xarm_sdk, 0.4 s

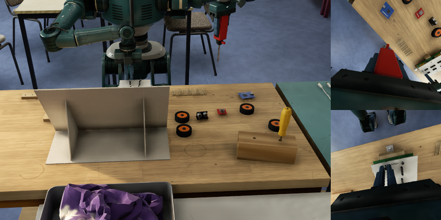R 344 -14 87, 0 0 -100, -2 100 0, 8. L 275 376 264, 0 0 -100, 58 -81 0, 42. Base. Camera 1806 93 844, -84 3 -54, 3 100 0
right.set_servo_cartesian([343.5, -13.5, 87.1, -179.8, 0.1, -178.8])
right.set_gripper_position(62)
left.set_servo_cartesian([275.1, 376.4, 263.6, 180.0, 0.2, 35.7])
left.set_gripper_position(323)
base.move(0.0, 0.0, 0.0)

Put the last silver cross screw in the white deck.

right.set_servo_cartesian([341.7, -14.5, 86.6, -179.9, 0.2, -178.7])
right.set_gripper_position(42)
left.set_servo_cartesian([274.8, 376.4, 264.6, 180.0, 0.2, 35.7])
left.set_gripper_position(246)
base.move(-0.1, 0.2, 0.0)
